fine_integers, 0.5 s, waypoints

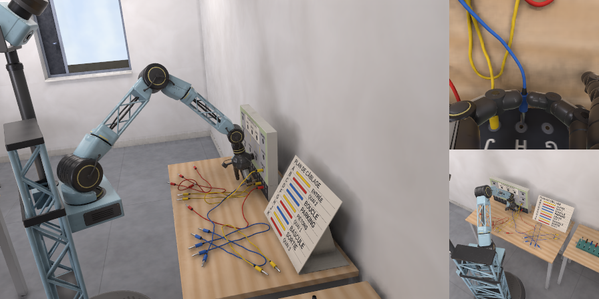R 824 -27 31, 17 -5 -98, 33 95 0, 5, tips 0 -15 158, 30 95 176, 0 13 161, -30 95 177. Base. Camera -82 -1439 888, 45 81 -37, 86 -51 -7
82428,-2709,3067,4904,29274,-388,476,0,-1481,15831,3034,9499,17630,0,1325,16077,-3034,9492,17652,0,0,0

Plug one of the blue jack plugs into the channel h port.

82964,-2961,3138,5081,29223,-405,0,0,-120,15020,3034,9559,17612,0,-803,14751,-3034,9532,17589,25,1,-4
